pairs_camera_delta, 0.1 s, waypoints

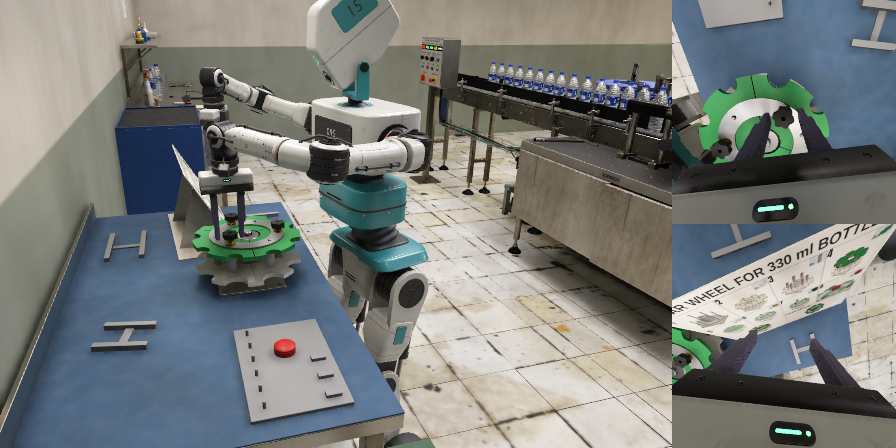R -391 -217 1727, -1 93 37, 15 -37 92, 98. L -276 24 1357, -2 92 38, -95 11 -29, 50. Base. Camera 699, 1 -93 -37

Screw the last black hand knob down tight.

R: position x=+0 y=+1 z=-1 rotation rx=-0.2 ry=+0.1 rz=-0.2 | L: position x=+1 y=+0 z=-1 rotation rx=-0.5 ry=+0.1 rz=-0.1 grip=-40 | base forward=+0 left=+0 turn_left=+0.0
